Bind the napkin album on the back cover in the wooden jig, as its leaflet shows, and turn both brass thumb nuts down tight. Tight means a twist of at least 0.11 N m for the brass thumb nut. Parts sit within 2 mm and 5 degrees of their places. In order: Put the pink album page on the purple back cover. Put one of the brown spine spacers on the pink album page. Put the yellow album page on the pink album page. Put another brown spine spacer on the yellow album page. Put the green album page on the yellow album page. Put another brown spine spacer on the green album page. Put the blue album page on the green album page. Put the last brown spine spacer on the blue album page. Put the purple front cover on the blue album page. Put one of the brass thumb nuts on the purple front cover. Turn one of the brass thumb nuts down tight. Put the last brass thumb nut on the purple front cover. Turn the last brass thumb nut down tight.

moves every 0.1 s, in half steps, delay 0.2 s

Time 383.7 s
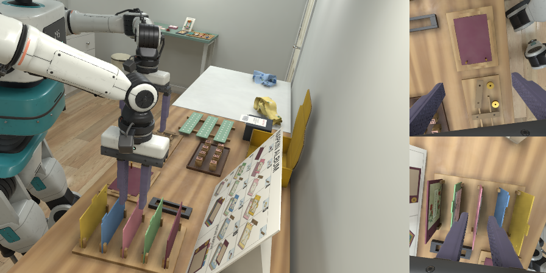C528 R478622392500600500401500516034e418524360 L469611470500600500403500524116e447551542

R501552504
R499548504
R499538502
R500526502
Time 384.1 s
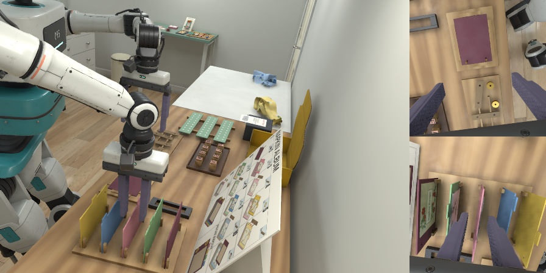C528 R478633393500600500401500516034e423527361 L469611470500600500403500524116e447550542

R500514502
hold
hold
R500500500500500500466
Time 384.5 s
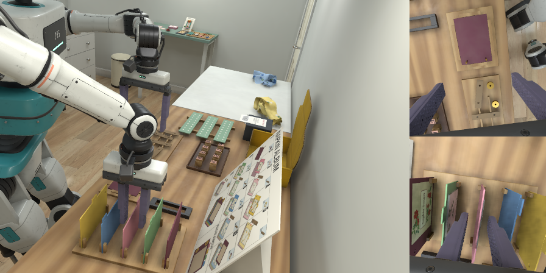C528 R478637394500600500401500516034e424528362 L469611470500600500403500524116e447550542

R500500500
R500498500
hold
hold
hold
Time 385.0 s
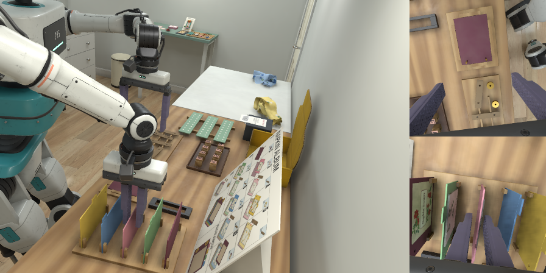C528 R478637394500600500401500516005e424528361 L469611470500600500403500524116e447551542

hold
hold
R500486500
R500468500
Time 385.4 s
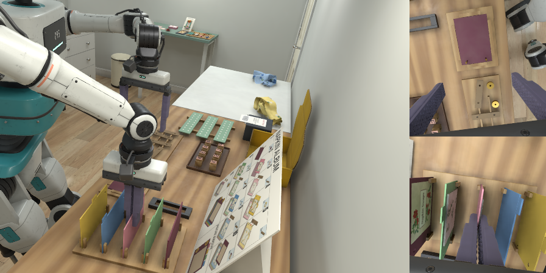C528 R478637394500600500401500516004e424528362 L469611470500600500403500524116e447551542

R500442500
R500418498
R500398500 L500496498500502498500
R500390502 L498494492497504495500
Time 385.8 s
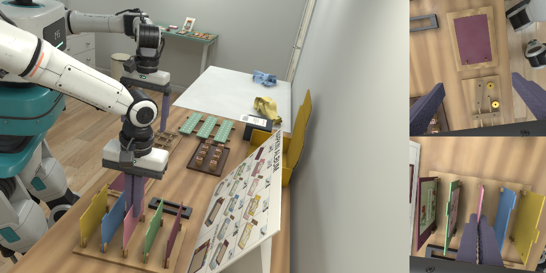C528 R478624393500600501401500516004e419524360 L469611470500600500403500524116e447551542

R500388502 L497490486496508491500
R497396505501502506500 L497484478492512485500
R488432519506510517500 L496478468489516480500
R480474536514518530500 L497472462488518478500
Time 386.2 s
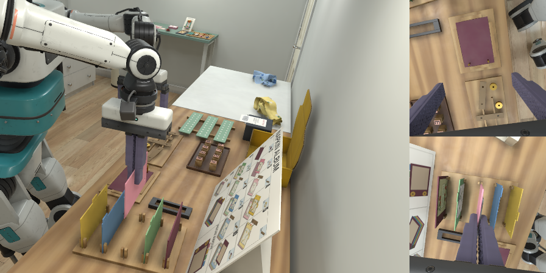C528 R478600394499600501401499517004e412517361 L468609467507600496405508530116e447549543

R475506547518524541500 L495468454487522474500
R470522555522528548500 L493464446485526471500
R466524562526530553500 L491462447484526469500
R467520566528532553500 L491462449484526469500
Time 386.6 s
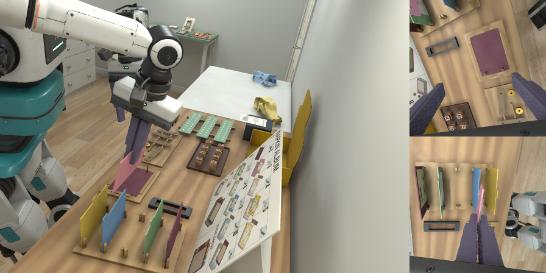C528 R472599404471594517411468531004e423517368 L467602457525595483415530543116e447546543

R470518563525530550500 L494470450485524473500
R475516558522528546500 L498482451486522477500
R481512548518524539500 L505502455489516482500
R486510534515518529500 L513520462493510487500
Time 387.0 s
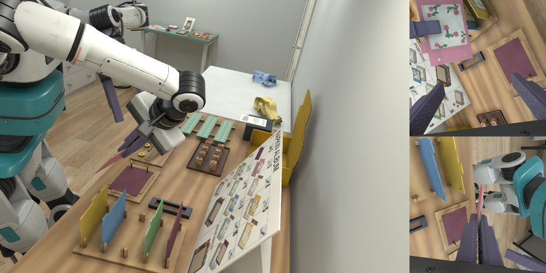C528 R466603418445572542439431539004e436526372 L466595446540585467433552552116e447544543

R491506523511512518500 L515522476
R495504514507506511500 L509518487498502499500
R498502507
R499500502500502500500
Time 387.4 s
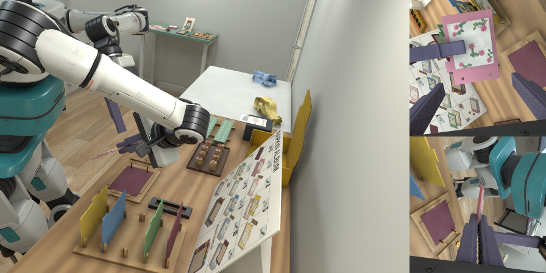C528 R464604424439558554456419538004e439532372 L468599440543582462438558554116e447548540

L500500500
hold
L502502500
L505508497
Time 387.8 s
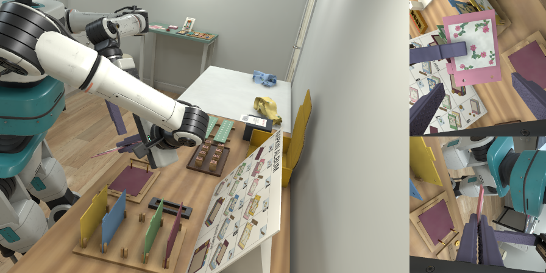C528 R463604424439558554456419538004e439531372 L468600440543582462439558554116e447548540

L507516494
L512524489
L517530487
L516526488
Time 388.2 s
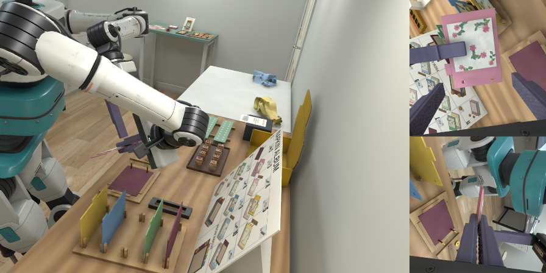C528 R463604424439558554456419538004e439531372 L470603438543582462438558554116e447550539

L510520489500500500469
hold
L502500500
hold
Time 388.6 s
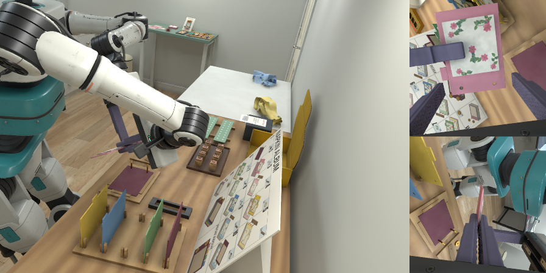C528 R463604424439558554456419538004e439531372 L473608436543582462438557554116e448553537

hold
hold
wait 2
R500500500500500502530
hold
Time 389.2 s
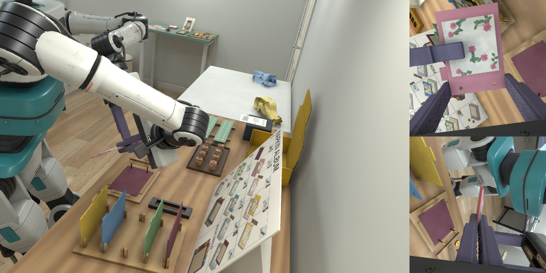C528 R463604424439558554456419538004e439531372 L473607436543582462438557554091e448553537

hold
hold
hold
hold
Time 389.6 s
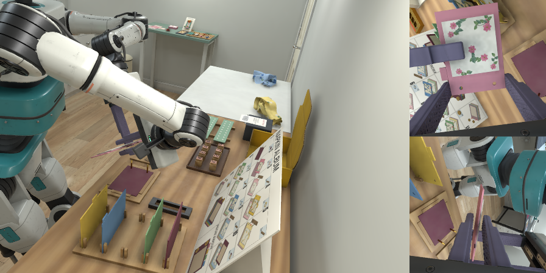C528 R463604424439558554456418538034e439532372 L473607436543582462438558554091e448552537

R505496497 L495504505e500492506
R514488488 L487512514e500498508
R523478476497498497500 L485524522502494508500e501506512
R530468464496496493500 L486536534506486517500e501514506
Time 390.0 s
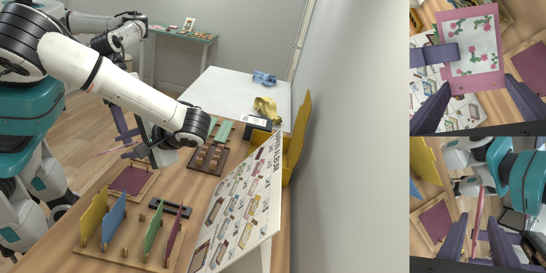C528 R465603423439558554457418538034e440532373 L471608438544582462438558554091e448552538

R522476457494490485500 L488540544511480526500e501512504
R503498460487484474500 L494542549513474534500
R480518462481478464500 L495544553516470539500
R463528460478472454500 L493544553516470541500
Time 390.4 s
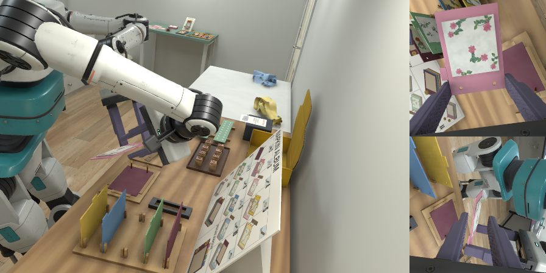C528 R469599414443568546444427539034e437528372 L469617447532591474421541546091e448555540

R456534457475468449500 L492546549515470537500
R456534455474468445500 L493550545514472533500
R459532461474468447500 L493556537511478526500
R467530467476470452500 L496562526509486518500
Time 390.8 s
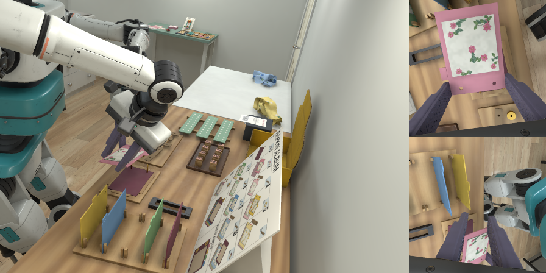C528 R460606405467592521414462533034e417522361 L468628458507599490405510529091e448561539

R475534473480476462500 L499556515505492511500
R479544481484482469500 L501540504
R485546487489488480500 L502524500
R492536494496494491500 L504512499
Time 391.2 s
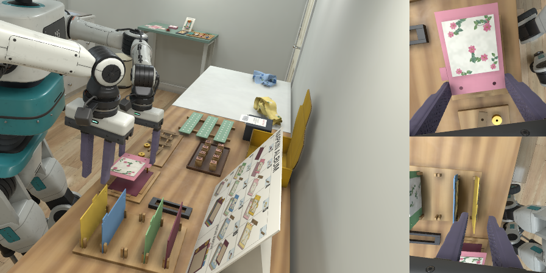C528 R454615399496600502402496519034e400526352 L467639462498600494403500523091e447568538

R499524496
R500510498
hold
hold
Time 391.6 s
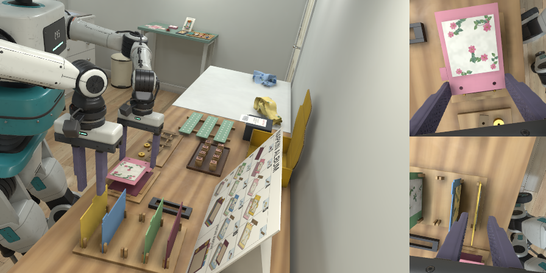C528 R453620398501600501401501516034e399528351 L468641462499600494403500523091e447568538

hold
L502502510
L505504519
L503506522
L502508518
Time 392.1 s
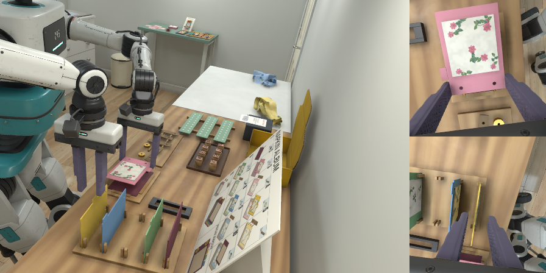C528 R453620398500600500401500517034e399528351 L468641463499600494403500522091e447569540

L502510510
L501510504
L500506502
L500504502
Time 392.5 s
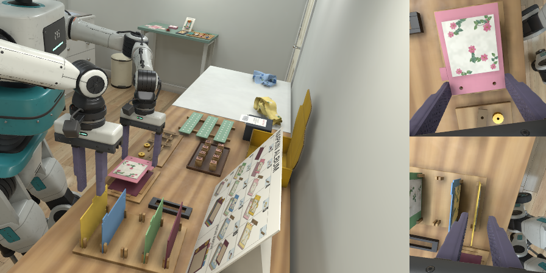C528 R453620398500600500401500517034e399528351 L468643466499600494403500523091e447570542

L500504502
L500506500
L500508500
L500508498
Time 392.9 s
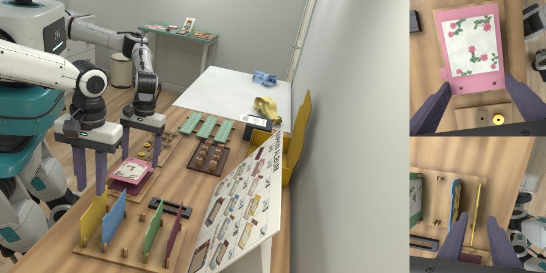C528 R453620398500600500401500517034e399528351 L469644466499600494403500523091e447570542

Le501496496
hold
hold
hold
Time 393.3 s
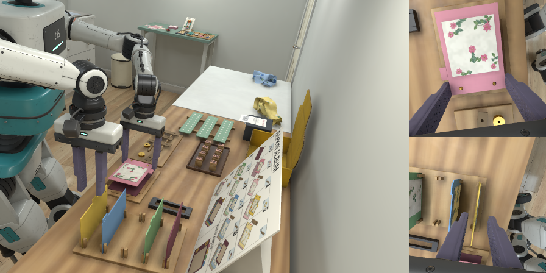C528 R453620398500600500401500517034e399528351 L469645466499600494403500523091e447570542

L500500502502500508500
L502500501503500512500
L502506500502500508500
L500514500
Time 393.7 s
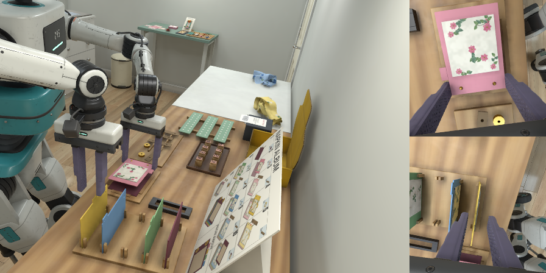C528 R453620398500600500401500517034e399528351 L469645466495600495403496523091e447570540

L500520500503500495500
L500518498506500490500
L498514499506500490500
L500508500504500493520
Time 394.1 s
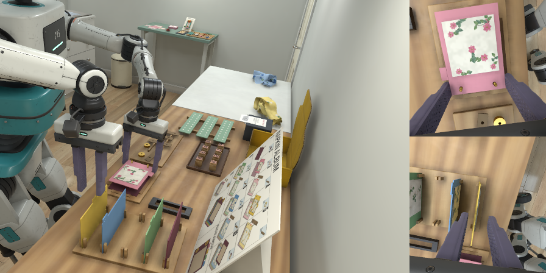C528 R453620398500600500401500517034e399528351 L469649466495600497403496522091e447572538

L500504502503500495500
hold
hold
hold
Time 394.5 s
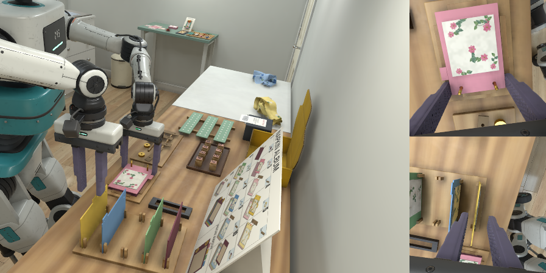C528 R453620398500600500401500517034e399528351 L468650466500600500403500522112e447572537

hold
hold
L500490500
L500474502
L501450506
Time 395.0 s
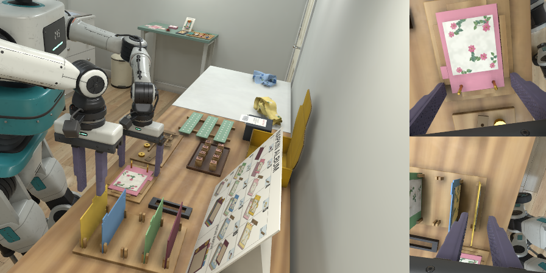C528 R453620398500600500401500517034e399528351 L469650466500600500403500522111e447571538

L504434516500500500505e505460519
L513452550e502470549
Re502506500 L519482586e498486577
L523500601e491498587
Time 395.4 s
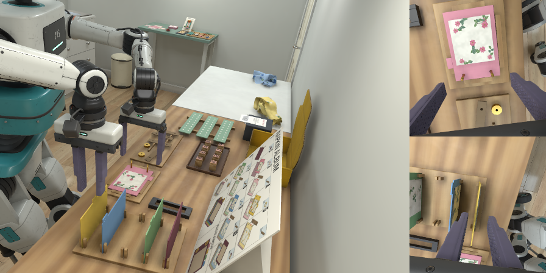C528 R453620398500600501401500517034e399528351 L470638472501600500403501522111e448565544

L526504603500502502500e486496584
L524506603
L522506604
L522508596
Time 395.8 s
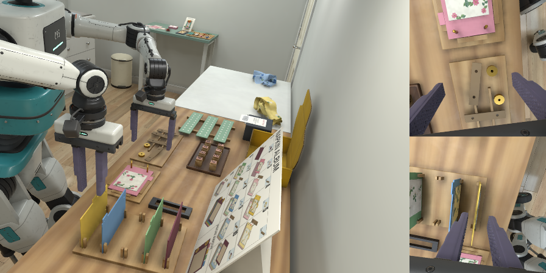C528 R453620398500600501401500517034e399529351 L476639495500600500403500523116e445564563

L521512583500500500503
L513518552
L505520521
L501514506
